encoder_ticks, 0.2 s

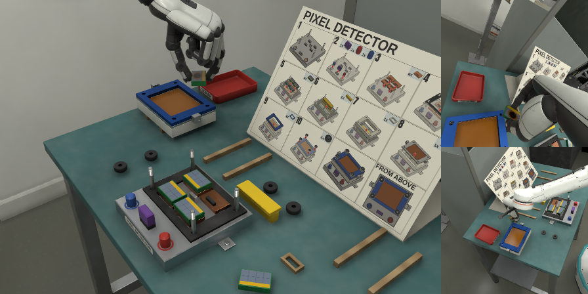R joints -20 30 74 -61 80 59, 741 116 137, -2 -1 -100, 63 -77 0, 13, tips 21 43 176, 23 90 177, 10 64 89, -14 61 80, -31 59 73. Torso joints 434. Base. Camera 68 -517 611, 61 52 -59, 64 -77 -2
1826,2389,2890,1359,2960,2724,13,21,43,176,23,90,177,10,64,89,-14,61,80,-31,59,73,434,0,0,2048

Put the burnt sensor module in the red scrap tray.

1841,2396,2887,1409,2861,2664,0,22,60,171,24,74,172,10,64,90,-14,62,79,-30,59,73,434,0,0,2048
